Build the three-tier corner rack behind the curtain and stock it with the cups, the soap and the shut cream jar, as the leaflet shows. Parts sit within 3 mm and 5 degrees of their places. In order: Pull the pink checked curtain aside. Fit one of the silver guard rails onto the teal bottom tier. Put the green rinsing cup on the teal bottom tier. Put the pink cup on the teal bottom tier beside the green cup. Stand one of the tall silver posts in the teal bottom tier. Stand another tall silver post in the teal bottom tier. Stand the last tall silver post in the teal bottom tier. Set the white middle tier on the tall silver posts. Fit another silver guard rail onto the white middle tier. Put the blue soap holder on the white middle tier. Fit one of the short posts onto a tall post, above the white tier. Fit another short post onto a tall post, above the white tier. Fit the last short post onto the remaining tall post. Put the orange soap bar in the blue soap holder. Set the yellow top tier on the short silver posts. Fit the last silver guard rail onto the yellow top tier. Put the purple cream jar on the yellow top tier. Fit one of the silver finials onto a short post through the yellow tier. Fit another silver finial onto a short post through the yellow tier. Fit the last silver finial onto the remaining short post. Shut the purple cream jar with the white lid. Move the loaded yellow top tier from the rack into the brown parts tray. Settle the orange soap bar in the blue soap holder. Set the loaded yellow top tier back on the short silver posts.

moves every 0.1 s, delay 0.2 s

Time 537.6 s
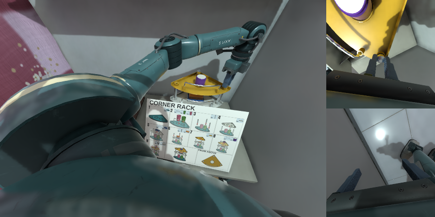C545 R559736156503600499406503535110e547606157 L578574363500600501580499560020e506531346 E552546

hold
hold
L500502501500501500518
hold
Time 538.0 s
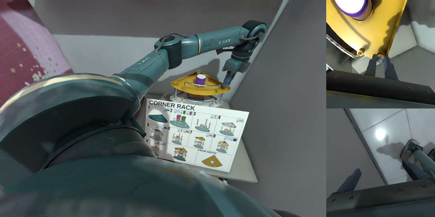C545 R559736156503600498406503535110e547606157 L578574363500600501580500560020e506531346 E552546

hold
hold
hold
hold
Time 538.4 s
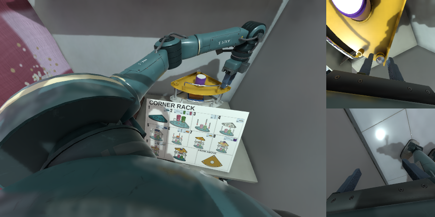C545 R559735156503600498406503535110e547606157 L577574363500600501580500560038e505531346 E552546

L500490499
L499478499500499500500
L494468500
L487465502
L473474506499500500500
